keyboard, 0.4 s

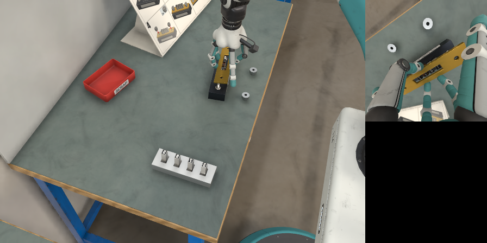R 144 837 889, 0 100 0, -97 0 23, 48, tips 0 -23 146, 112 -37 130, 19 32 151, -19 32 151, -110 -36 132. Base. Camera 1783, 0 80 61, 100 0 0

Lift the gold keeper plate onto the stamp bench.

> d33 r2 s9 e2 x15
